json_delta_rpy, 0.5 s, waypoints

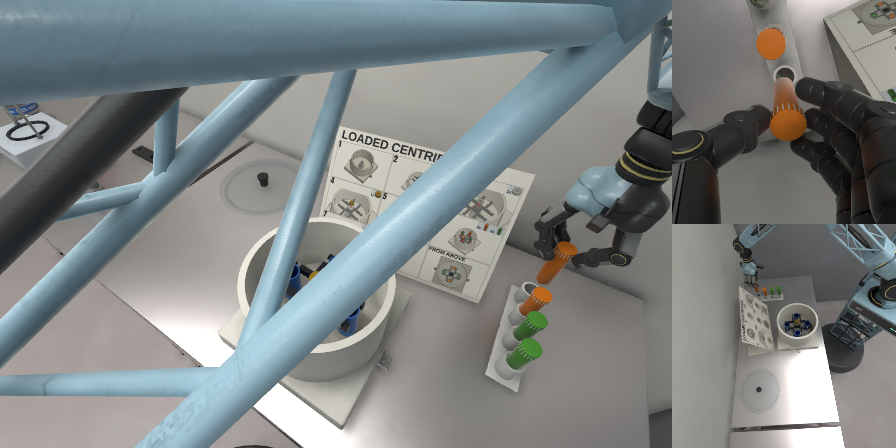R 376 -766 193, 0 -1 -100, 88 47 0, 28, tips 0 -23 175, 30 18 177, 0 28 179, -30 18 176. Camera 111 -277 640, 66 -13 -74, -18 -98 1

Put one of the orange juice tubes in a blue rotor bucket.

{"arm": {"position": {"x": 0.5, "y": 0.3, "z": 6.1}, "rotation": {"roll": 0.2, "pitch": 0.1, "yaw": 0.0}, "grip": 0.09, "thumb": {"thumb_x": 0.0, "thumb_y": 4.9, "thumb_z": -1.5}, "index": {"index_x": 0.0, "index_y": 0.6, "index_z": 0.4}, "middle": {"middle_x": 0.0, "middle_y": -12.5, "middle_z": -3.8}, "ring": {"ring_x": 0.0, "ring_y": 0.8, "ring_z": 0.6}}}
